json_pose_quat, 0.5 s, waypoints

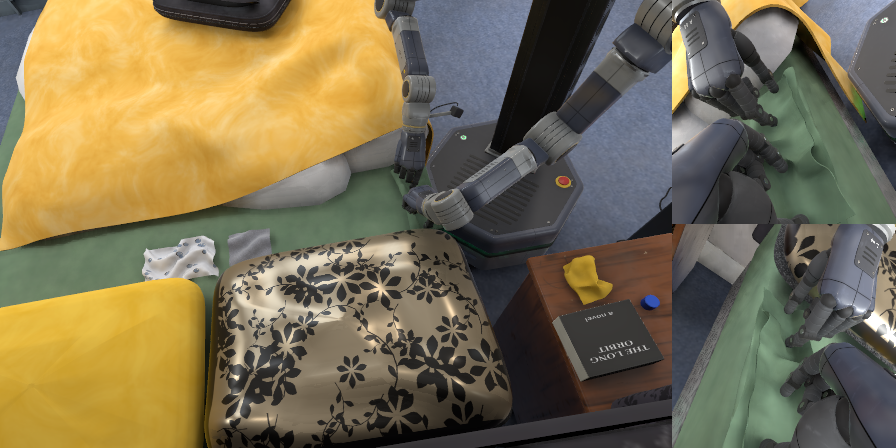R 335 -152 17, 7 -7 -99, 86 51 3, 28, tips 14 17 125, 15 77 126, 6 43 74, -10 40 66, -21 39 60. L 425 -65 18, 7 -7 -99, 60 80 -1, 28, tips 15 -17 124, 15 -76 126, 6 -43 74, -10 -40 66, -22 -39 60. Camera 955 196 1013, -33 -38 -86, -60 79 -12
{"right": {"position": [0.335, -0.152, 0.017], "rotation": [0.050, 0.494, 0.868, -0.013], "gripper": 0.028, "thumb": [0.014, 0.017, 0.125], "index": [0.015, 0.077, 0.126], "middle": [0.006, 0.043, 0.074], "ring": [-0.010, 0.040, 0.066], "little": [-0.021, 0.039, 0.060]}, "left": {"position": [0.425, -0.065, 0.018], "rotation": [0.047, 0.315, 0.948, -0.023], "gripper": 0.028, "thumb": [0.015, -0.017, 0.124], "index": [0.015, -0.076, 0.126], "middle": [0.006, -0.043, 0.074], "ring": [-0.010, -0.040, 0.066], "little": [-0.022, -0.039, 0.060]}}

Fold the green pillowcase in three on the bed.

{"right": {"position": [0.340, -0.147, 0.014], "rotation": [0.052, 0.495, 0.868, -0.012], "gripper": 0.027, "thumb": [0.017, 0.018, 0.124], "index": [0.014, 0.076, 0.126], "middle": [0.006, 0.044, 0.074], "ring": [-0.010, 0.040, 0.065]}, "left": {"position": [0.420, -0.070, 0.015], "rotation": [0.046, 0.316, 0.947, -0.023], "gripper": 0.027, "thumb": [0.016, -0.018, 0.124], "index": [0.015, -0.076, 0.125], "middle": [0.006, -0.044, 0.075], "ring": [-0.010, -0.040, 0.067], "little": [-0.021, -0.040, 0.060]}}
